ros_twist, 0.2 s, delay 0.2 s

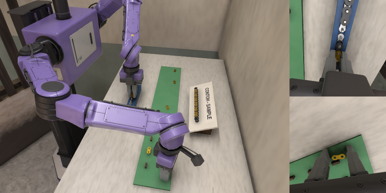R 617 -408 19, 0 0 -100, -13 -99 0, 37. L 390 -90 58, 0 0 -100, -99 -10 0, 12. Base. Camera 656 -802 643, -22 75 -62, 96 28 0

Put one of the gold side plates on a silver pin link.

right_twist: {linear: {x: 0.000, y: 0.000, z: 0.000}, angular: {x: 0.00, y: 0.00, z: 0.00}}
right_gripper: {position: 0.025}
left_twist: {linear: {x: 0.000, y: 0.000, z: 0.000}, angular: {x: 0.00, y: 0.00, z: 0.00}}
left_gripper: {position: 0.026}
cmd_vel: {linear: {x: 0.000, y: 0.000}, angular: {z: 0.00}}
